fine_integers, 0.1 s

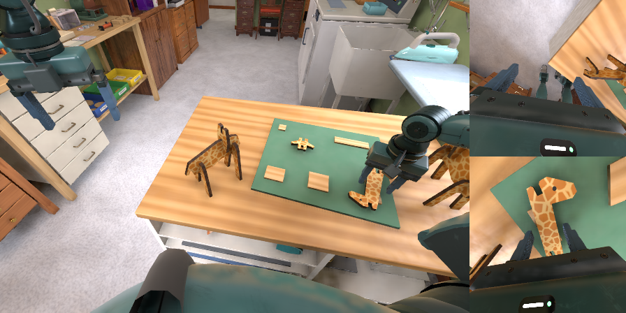R 344 -483 875, 3 -4 -100, 71 70 0, 59. L 513 181 1096, 0 0 -100, 0 -100 0, 110. Base. Camera 107 -21 1336, 68 -18 -72, -25 -97 0
34392,-48285,87504,11989,28537,-324,5892,51311,18144,109558,31412,24,-1,11000,0,0,0

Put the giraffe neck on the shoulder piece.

34513,-48311,87028,11983,28520,-321,5892,51304,18152,109559,31412,26,-1,11000,-31,0,-4
